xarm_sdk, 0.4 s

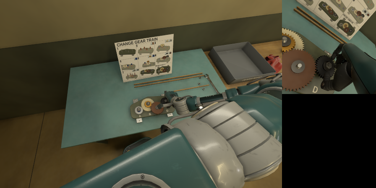R 292 -314 913, 0 0 -100, 94 -34 0, 23, tips 17 23 106, 16 79 109, 7 44 74, -10 40 66, -22 39 59. Base. Camera 107 -33 1615, 40 -19 -90, -43 -90 0
arm.set_servo_cartesian([292.3, -314.2, 913.2, -179.9, 0.1, 70.4])
arm.set_gripper_position(206)
arm.move_thumb(16.9, 23.0, 106.1)
arm.move_index(15.7, 78.6, 108.6)
arm.move_middle(6.5, 43.8, 74.0)
arm.move_ring(-9.7, 39.9, 66.2)
arm.move_little(-21.7, 39.3, 59.2)
base.move(0.0, 0.0, 0.0)

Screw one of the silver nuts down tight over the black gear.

arm.set_servo_cartesian([297.1, -315.4, 909.1, -180.0, -0.2, 69.5])
arm.set_gripper_position(215)
arm.move_thumb(16.3, 20.9, 106.3)
arm.move_index(15.8, 76.6, 107.6)
arm.move_middle(6.5, 43.5, 73.7)
arm.move_ring(-9.8, 39.8, 66.2)
arm.move_little(-21.5, 39.4, 59.3)
base.move(0.1, 0.0, 0.0)
